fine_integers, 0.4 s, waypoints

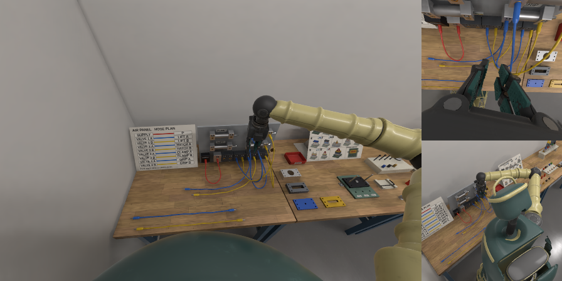R 639 -148 318, 8 0 -100, -7 -100 0, 24. Head 6 43. Camera 133 7 817, 73 7 -68, 10 -100 0
63924,-14843,31845,31358,-1100,1322,2380,985,7507

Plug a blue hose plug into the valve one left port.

54730,-10920,29463,30433,-7169,895,2382,964,7492
